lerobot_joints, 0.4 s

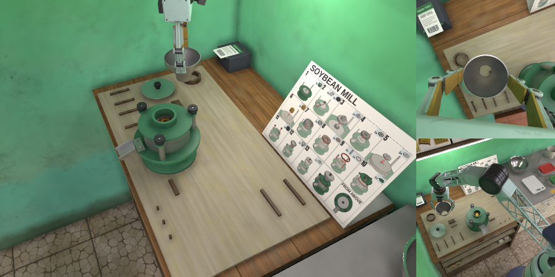R joints -31 49 78 1 51 58, 828 483 207, 3 2 -100, -46 -88 -3, 131. Torso joints 230. Base. Camera 463 -461 835, 31 62 -72, 90 -44 0
{"j1.pos": -31.0, "j2.pos": 48.8, "j3.pos": 78.3, "j4.pos": 0.6, "j5.pos": 51.0, "j6.pos": 58.4, "grip.pos": 74, "t1.pos": 230.0, "forward.pos": 0.0, "left.pos": 0.0, "turn_left.pos": 0.0}

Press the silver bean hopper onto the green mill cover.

{"j1.pos": -28.1, "j2.pos": 39.6, "j3.pos": 91.6, "j4.pos": -0.1, "j5.pos": 48.8, "j6.pos": 54.8, "grip.pos": 67, "t1.pos": 230.0, "forward.pos": 0.0, "left.pos": 0.1, "turn_left.pos": 0.0}
